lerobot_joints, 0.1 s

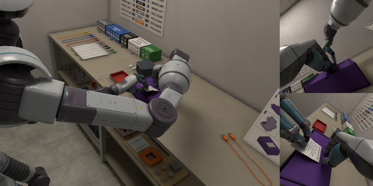R joints 90 26 -66 73 92 -70 -46, 818 -10 944, 1 -1 -100, 10 99 -1, 20, tips 21 38 153, 30 78 154, 5 78 155. L joints 31 12 -37 118 -56 -44 59, 704 -19 975, 87 -3 -50, -50 1 -87, 0, tips 21 -50 152, 29 -65 155, 6 -65 154. Torso joints 480. Base. Camera 11 -875 1697, 50 65 -57, 81 -58 6
{"right_j1.pos": 90.5, "right_j2.pos": 26.1, "right_j3.pos": -65.8, "right_j4.pos": 73.3, "right_j5.pos": 91.6, "right_j6.pos": -69.7, "right_j7.pos": -45.7, "right_grip.pos": 17, "right_thumb_x.pos": 21.2, "right_thumb_y.pos": 37.6, "right_thumb_z.pos": 153.1, "right_index_x.pos": 29.9, "right_index_y.pos": 78.1, "right_index_z.pos": 154.5, "right_middle_x.pos": 5.4, "right_middle_y.pos": 78.1, "right_middle_z.pos": 154.5, "left_j1.pos": 31.0, "left_j2.pos": 11.9, "left_j3.pos": -37.4, "left_j4.pos": 117.9, "left_j5.pos": -55.8, "left_j6.pos": -44.2, "left_j7.pos": 59.4, "left_grip.pos": 0, "left_thumb_x.pos": 21.2, "left_thumb_y.pos": -49.8, "left_thumb_z.pos": 152.2, "left_index_x.pos": 29.4, "left_index_y.pos": -65.3, "left_index_z.pos": 154.5, "left_middle_x.pos": 6.1, "left_middle_y.pos": -64.9, "left_middle_z.pos": 154.0, "t1.pos": 479.6, "forward.pos": 0.0, "left.pos": 0.0, "turn_left.pos": 0.0}

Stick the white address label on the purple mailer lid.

{"right_j1.pos": 90.3, "right_j2.pos": 25.8, "right_j3.pos": -66.2, "right_j4.pos": 72.6, "right_j5.pos": 91.2, "right_j6.pos": -69.6, "right_j7.pos": -45.9, "right_grip.pos": 20, "right_thumb_x.pos": 21.2, "right_thumb_y.pos": 37.5, "right_thumb_z.pos": 152.7, "right_index_x.pos": 28.9, "right_index_y.pos": 85.0, "right_index_z.pos": 156.5, "right_middle_x.pos": 5.0, "right_middle_y.pos": 79.4, "right_middle_z.pos": 155.6, "left_j1.pos": 31.8, "left_j2.pos": 11.8, "left_j3.pos": -37.3, "left_j4.pos": 117.8, "left_j5.pos": -54.6, "left_j6.pos": -44.5, "left_j7.pos": 58.6, "left_grip.pos": 0, "left_thumb_x.pos": 22.3, "left_thumb_y.pos": -56.5, "left_thumb_z.pos": 150.2, "left_index_x.pos": 29.2, "left_index_y.pos": -60.2, "left_index_z.pos": 152.1, "left_middle_x.pos": 5.9, "left_middle_y.pos": -62.2, "left_middle_z.pos": 152.7, "t1.pos": 479.1, "forward.pos": -0.1, "left.pos": -0.1, "turn_left.pos": 0.0}
